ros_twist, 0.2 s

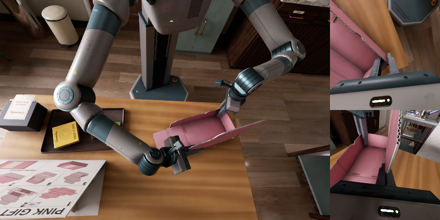R 652 -139 846, 8 86 -50, 100 -9 1, 2. L 536 53 833, 3 2 -100, -75 66 -1, 21. Base. Camera 683 -393 1482, -36 26 -90, 40 91 11

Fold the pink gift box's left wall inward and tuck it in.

right_twist: {linear: {x: 0.002, y: -0.001, z: -0.002}, angular: {x: 0.00, y: 0.00, z: 0.00}}
right_gripper: {position: 0.001}
left_twist: {linear: {x: -0.011, y: -0.004, z: 0.032}, angular: {x: -0.01, y: 0.00, z: -0.29}}
left_gripper: {position: 0.036}
cmd_vel: {linear: {x: 0.000, y: 0.000}, angular: {z: 0.00}}
